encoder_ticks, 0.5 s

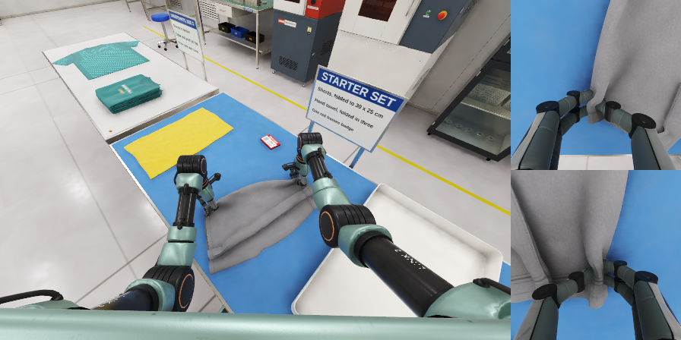R joints 42 -6 47 -4 -87 -15, 626 -173 19, 2 1 -100, 95 32 2, 8, tips 0 -11 142, 12 13 145, -12 14 145. L joints 15 -7 92 -4 -109 49, 482 185 35, -5 -5 -100, -66 -75 7, 2, tips 0 9 143, 12 -11 145, -12 -11 145. Torso joints 759. Base. Head 1 51. Camera 129 2 714, 62 1 -78, 2 -100 0
2523,1976,2582,2000,1053,1883,8,0,-11,142,12,13,145,-12,14,145,2217,1971,3093,2008,804,2609,2,0,9,143,12,-11,145,-12,-11,145,759,0,0,2048,2060,2633

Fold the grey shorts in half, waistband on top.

2508,1977,2614,2000,1036,1879,0,0,4,135,12,-1,139,-12,0,140,2209,1975,3116,2022,800,2599,0,0,-7,135,12,2,140,-12,2,140,759,0,0,2048,2060,2633
